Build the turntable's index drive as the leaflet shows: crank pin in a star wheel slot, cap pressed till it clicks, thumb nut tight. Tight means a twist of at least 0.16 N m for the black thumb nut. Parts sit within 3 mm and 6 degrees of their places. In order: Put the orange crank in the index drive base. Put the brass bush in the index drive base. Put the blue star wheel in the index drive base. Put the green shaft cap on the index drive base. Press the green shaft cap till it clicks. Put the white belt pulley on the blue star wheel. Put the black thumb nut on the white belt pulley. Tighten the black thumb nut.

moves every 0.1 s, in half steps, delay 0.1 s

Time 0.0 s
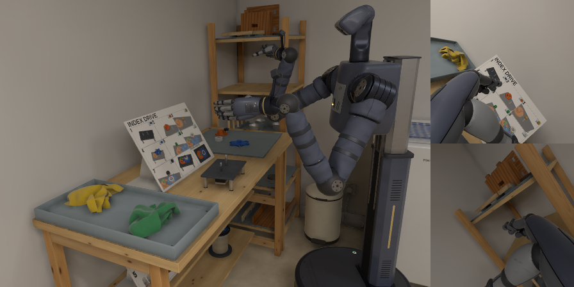C517 R557511678414512550546473585096t515488623i521606624m504606625r487607622l472604602e576589657 L514551536461509591592495540096t515512623i521394624m504394625r487393622l472396602e595617500

hold
R500496500 L500496500
R500486500e500486500 L500486500e500486500
R500472500e502472500 L500472500e502472500
R502460500e500462500 L502460500e500460500
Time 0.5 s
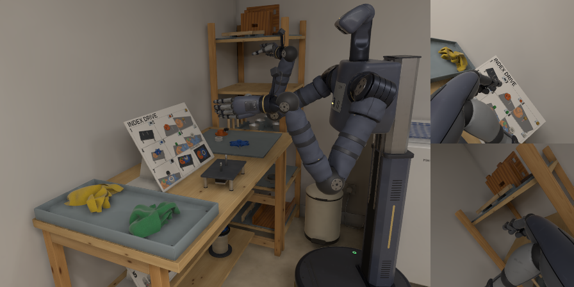C517 R557509678414512550546473585096t515488623i521606624m504606625r487607622l472604602e576587657 L514549536461509591592495540096t515512623i521394624m504394625r487393622l472396602e595616500

R502452500e496452499 L502452500e494456499
R500448500e494448499 L500448500e491454498
R500454500e498454499 L500454500e496456499
R500460500e500460500 L500460500e502460500
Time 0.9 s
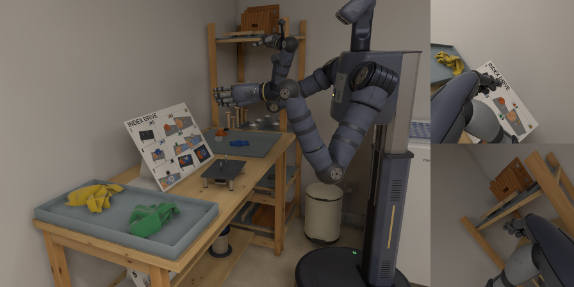C517 R557498678414512550546473585096t515488623i521606624m504606625r487607622l472604602e575577657 L514538536461509591592495540096t515512623i521394624m504394625r487393622l472396602e594606499

R500462500e502462501 L500462500e502460500
R502460500e502462501 L500460500e502460500
R500458500e500458500 L500458500e500458500
R500458500e500458500 L500458500e500458500
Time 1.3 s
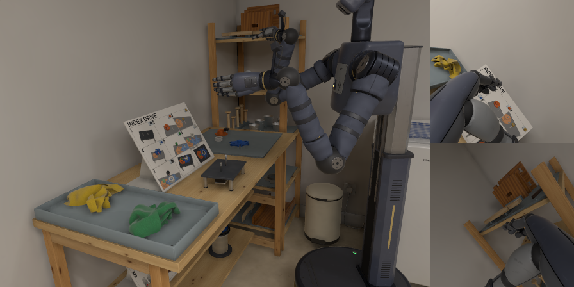C517 R557490678414512550546473585096t515488623i521606624m504606625r487607622l472604602e575568657 L514529536461509591592495540096t515512623i521394624m504394625r487393622l472396602e594597499

R500458500e500458498 L500458500e498458500
R500460500e500460500 L502460500e500460500
R500462500e500462500 L502462500e502462501
R502468500e506470501 L500468500e507464502
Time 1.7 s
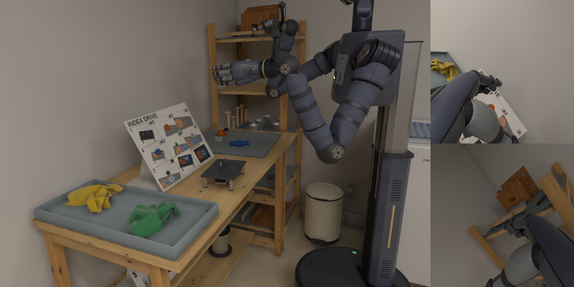C517 R557481678414512550546473585096t515488623i521606624m504606625r487607622l472604602e575559657 L514520536461509591592495540096t515512623i521394624m504394625r487393622l472396602e594588499

R502480500e511482501 L500480500e511474501
hold
hold
hold
